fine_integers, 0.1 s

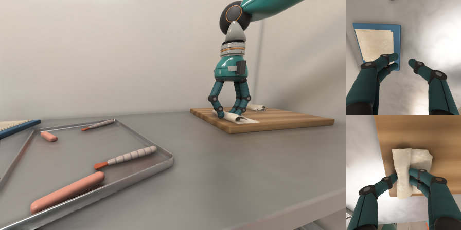R 497 -294 888, 0 -2 -100, -8 -100 2, 23, tips 0 -21 145, 12 19 146, -12 19 147. L 507 311 935, 21 0 -98, -98 1 -21, 21, tips 0 20 145, 12 -19 147, -12 -18 147. Base. Head -18 12. Camera 184 -29 961, 93 -30 -21, -31 -95 0
49712,-29426,88785,31233,-1324,56,2284,0,-2085,14498,1151,1886,14620,-1152,1932,14666,50666,31145,93464,-20979,21269,-2259,2082,0,1951,14540,1151,-1857,14692,-1152,-1825,14694,0,0,0,-3126,2092

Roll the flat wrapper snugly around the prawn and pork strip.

49703,-29447,88738,31266,-1331,60,1860,0,-1858,14445,1151,1779,14587,-1151,1734,14621,50666,31133,93466,-20978,21269,-2257,2092,0,1925,14553,1152,-1883,14709,-1151,-1840,14690,6,-8,-1,-3122,2092
